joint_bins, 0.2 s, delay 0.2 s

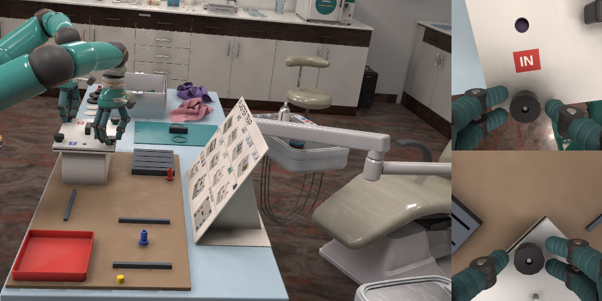R joints 142 35 -96 83 -58 82 24, 475 51 153, 0 0 -100, -67 -74 0, 33, tips 0 -25 145, 12 25 147, -12 25 147. L joints 132 91 -81 137 -61 90 -27, 330 219 152, -1 0 -100, -19 -98 0, 33, tips 0 25 146, 12 -25 147, -12 -25 147. Torso joints 404. Base. Camera 571 -1431 720, 14 92 -37, 99 -11 10

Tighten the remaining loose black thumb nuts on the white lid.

123 129 136 129 122 133 47 67 128 128 128 128 128 128 128 128 128 140 128 114 128 129 125 210 67 128 128 128 128 128 128 128 128 128 127 128 128 128
